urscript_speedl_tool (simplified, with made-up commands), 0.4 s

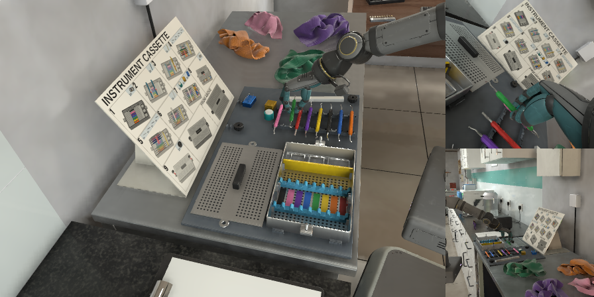R 125 561 755, -13 99 5, -95 -14 27, 4, tips 12 31 104, 19 47 106, 4 48 105. Base. Camera 642, -7 67 74, 99 11 0

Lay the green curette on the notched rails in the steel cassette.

speedl(in_tool([0.082, -0.026, -0.018, 0.01, 0.00, 0.00]), a=5)
rq_move(255)
set_thumb([0.000, 0.000, 0.000])
set_index([0.000, 0.000, 0.000])
set_middle([0.000, 0.000, 0.000])
set_base([0.000, 0.000, 0.000])
